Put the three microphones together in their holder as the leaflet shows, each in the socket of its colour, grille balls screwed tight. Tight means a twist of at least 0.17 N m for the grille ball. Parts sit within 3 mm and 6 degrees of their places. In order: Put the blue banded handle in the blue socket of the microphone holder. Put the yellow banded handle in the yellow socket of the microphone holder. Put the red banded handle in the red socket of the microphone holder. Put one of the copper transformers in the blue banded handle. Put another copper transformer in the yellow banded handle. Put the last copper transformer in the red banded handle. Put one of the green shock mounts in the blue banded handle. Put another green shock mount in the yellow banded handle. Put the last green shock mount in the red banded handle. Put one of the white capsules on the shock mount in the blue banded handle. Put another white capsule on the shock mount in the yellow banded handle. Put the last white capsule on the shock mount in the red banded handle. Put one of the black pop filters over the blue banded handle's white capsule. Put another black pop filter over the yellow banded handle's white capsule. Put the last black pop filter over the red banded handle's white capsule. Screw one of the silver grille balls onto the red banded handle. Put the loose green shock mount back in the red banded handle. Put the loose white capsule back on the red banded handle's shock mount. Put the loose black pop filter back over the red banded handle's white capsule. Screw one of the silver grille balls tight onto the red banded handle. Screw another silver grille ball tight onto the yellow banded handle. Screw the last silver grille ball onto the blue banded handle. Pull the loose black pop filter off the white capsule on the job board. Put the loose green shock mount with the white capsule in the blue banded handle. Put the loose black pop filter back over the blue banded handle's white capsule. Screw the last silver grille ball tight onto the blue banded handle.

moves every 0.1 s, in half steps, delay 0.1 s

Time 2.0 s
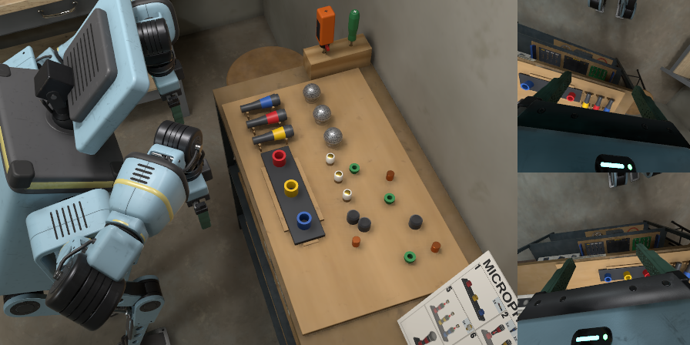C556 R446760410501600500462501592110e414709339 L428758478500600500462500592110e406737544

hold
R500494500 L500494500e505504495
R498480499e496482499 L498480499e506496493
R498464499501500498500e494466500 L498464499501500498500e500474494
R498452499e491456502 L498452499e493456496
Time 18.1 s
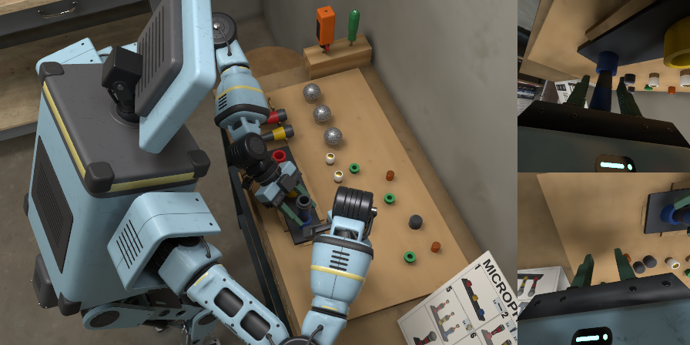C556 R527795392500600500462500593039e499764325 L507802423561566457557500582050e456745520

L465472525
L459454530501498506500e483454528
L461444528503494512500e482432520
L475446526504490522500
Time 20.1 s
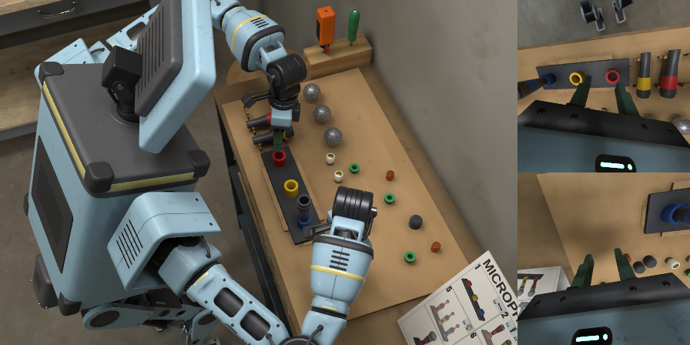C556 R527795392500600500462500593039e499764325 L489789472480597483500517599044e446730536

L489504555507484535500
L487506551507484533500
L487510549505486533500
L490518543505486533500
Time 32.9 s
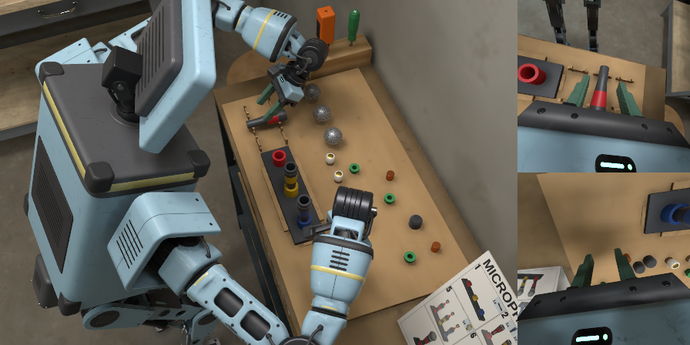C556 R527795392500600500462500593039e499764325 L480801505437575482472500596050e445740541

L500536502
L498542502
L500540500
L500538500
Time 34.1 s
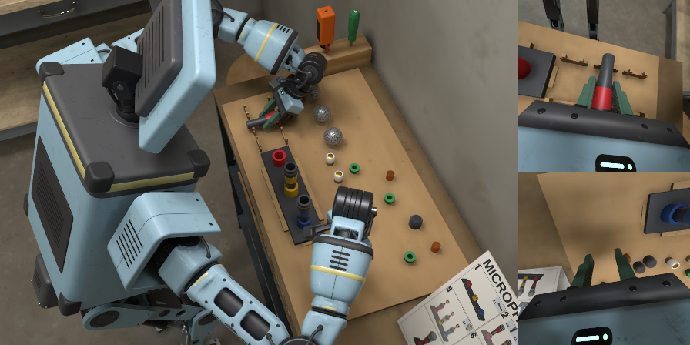C556 R527795392500600500462500593039e499764325 L480813506437575482472500596029e446748540

L500496500
L500478500
L500458500
L500448500e494464503
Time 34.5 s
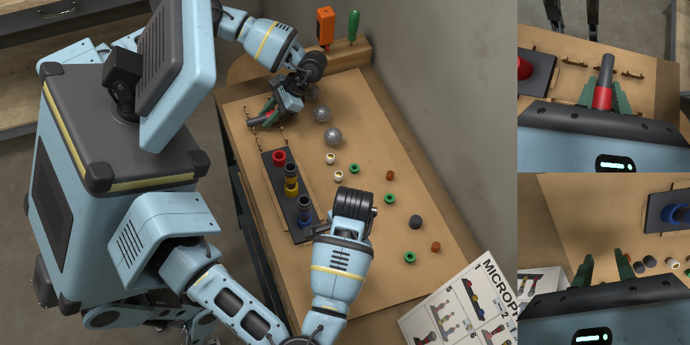C556 R527795392500600500462500593039e499764325 L480809506437575482472500596029e445745541

L500450500
L500468500
hold
hold
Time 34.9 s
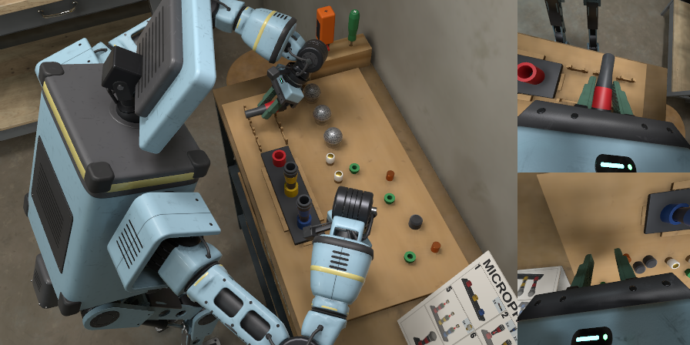C556 R527795392500600500462500593039e499764325 L480802506437575482472500596029e445741541

hold
L503498492499502492500
L505496486500504482500
L506494482501508472500
L506494479499510466500
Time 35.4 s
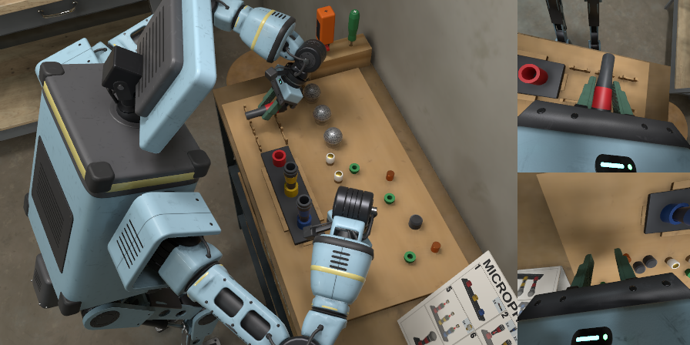C556 R527795392500600500462500593039e499764325 L481802504444581483475502597029e442738543

L509494475498510464500
L509492475500510464500
L509492475500512464500
L511490473500512464500e476474516
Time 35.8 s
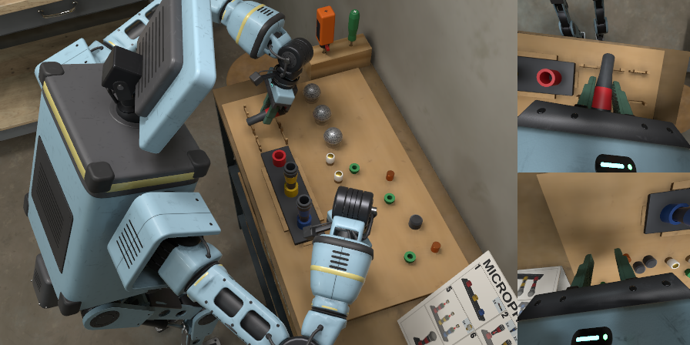C556 R527795392500600500462500593039e499764325 L482800498466593487484508598029e437733548

L509492475500510464500e479476514
L509490475500510464500e474478518
L509490473498512464500e476482516
L511488473498512464500
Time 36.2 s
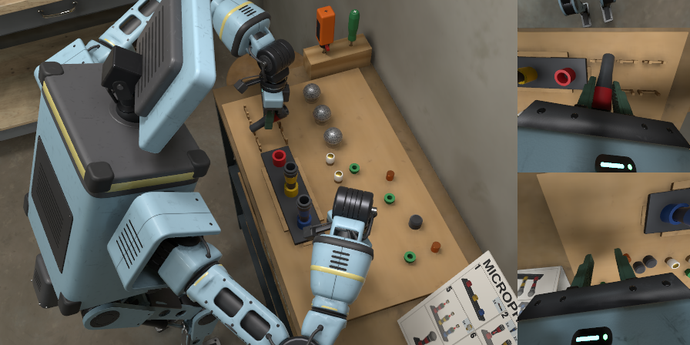C556 R527795392500600500462500593039e499764325 L484799493492599488496511599029e432728551

L509488473500510464500
L509488475500510464500
L509488473500512464500
L509486473500512464500
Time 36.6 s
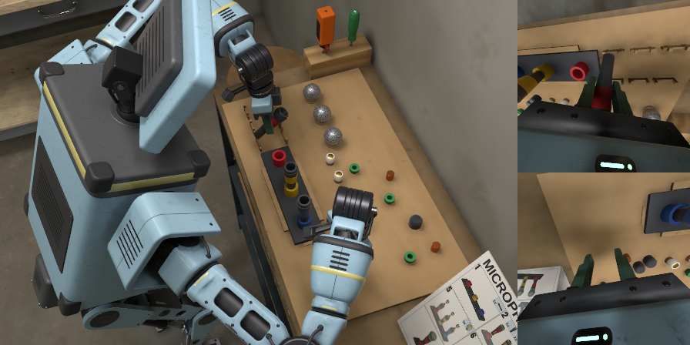C556 R527795392500600500462500593039e499764325 L486797487519597487507512599029e429725553

L509486473500510462500
L507486473500510464500
L507486473500512464500
L507486473500512464500
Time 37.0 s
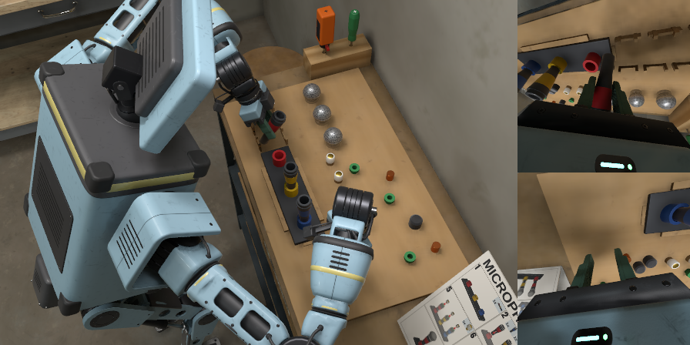C556 R527795392500600500462500593039e499764325 L488794481544588484518508598029e427725554

L507488475499510466500
L506488477499510466500e501520506
L506492479499510468500e504526504
L504496482499508472500e503528506
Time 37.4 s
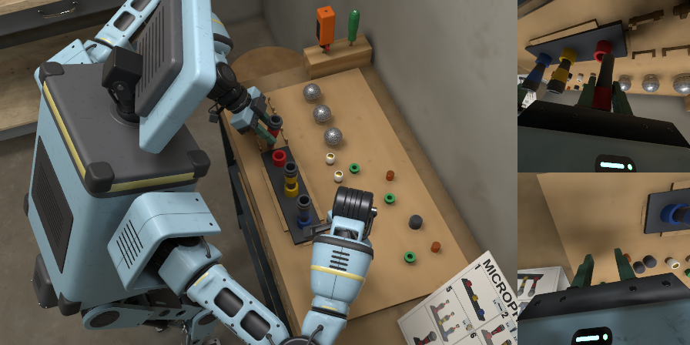C556 R527794392500600500462500593039e499764325 L490791475564574480528502596029e427729556

L503500490500504482500e506522505
L502502496501502492500e502514502
L500504498500502496500
hold
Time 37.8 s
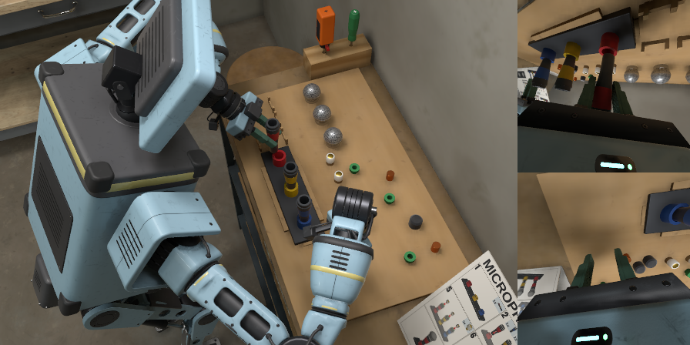C556 R527795392500600500462500593039e499764325 L490791473572566477531499595029e428733556

hold
hold
L508502497
L515506493
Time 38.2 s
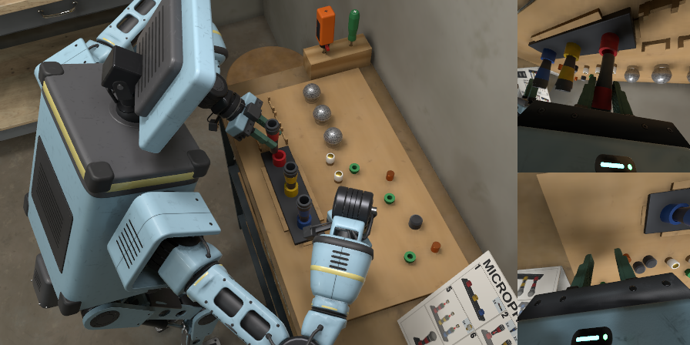C556 R527795392500600500462500593039e499764325 L490791473572565477531499595029e428734556

L515510493
L513512495
L506510497
L502510498
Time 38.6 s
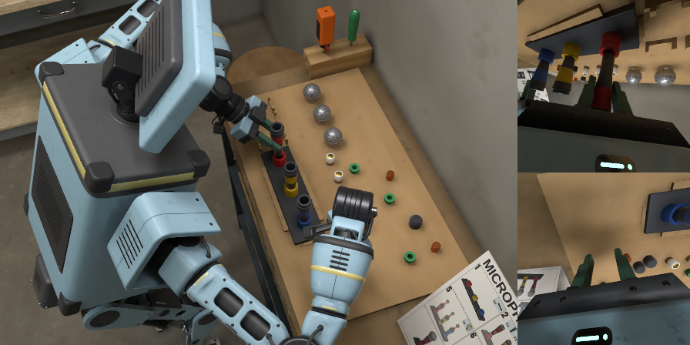C556 R527795392500600500462500593039e499764325 L493794472572565477531499595029e431736555

L500512500
L498514500
L498516500
L500520500
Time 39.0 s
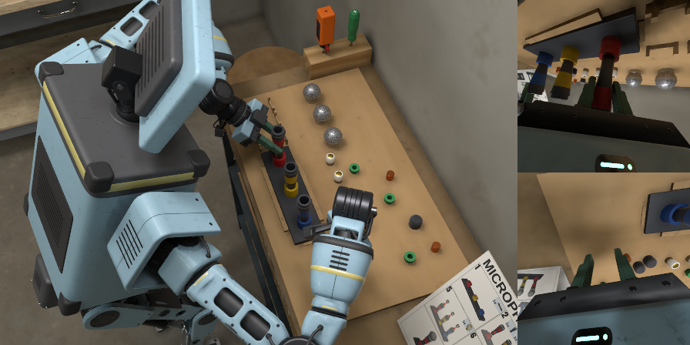C556 R527795392500600500462500593039e499764325 L493797472572565477531499595029e431739555

L500522500
L500520500
L500516500
L500514500
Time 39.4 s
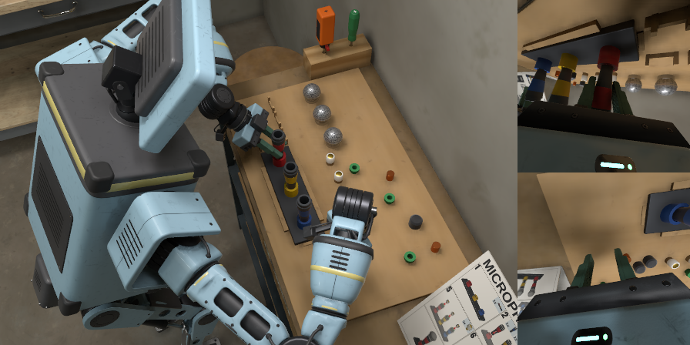C556 R527795392500600500462500593039e499764325 L493801472572565477531499595029e432742555

hold
hold
hold
L500504500500500502521
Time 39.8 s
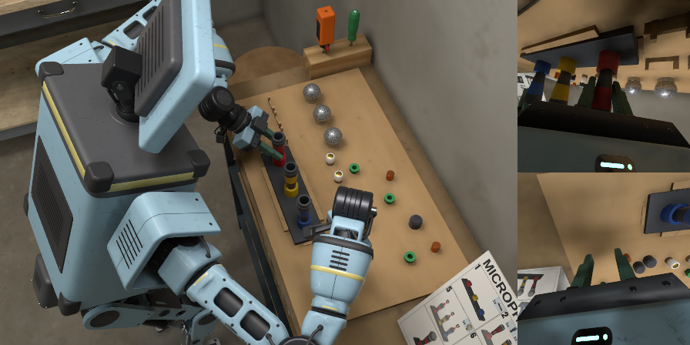C556 R527795392500600500462500593039e499764325 L493802472572565477531499595029e432743555

hold
hold
L500500500
hold
